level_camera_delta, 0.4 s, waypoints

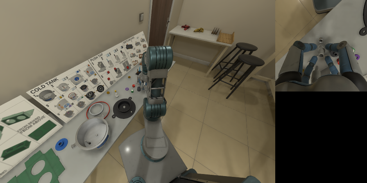R 66 625 588, 0 100 0, -87 0 49, 45, tips 0 -32 158, 31 0 158, 0 32 158, -31 0 158. Base. Camera 679, 0 77 64, 100 0 0

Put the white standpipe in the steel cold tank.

R500500500500500500486t500509500i493500500m500492500r507500500 B500500500
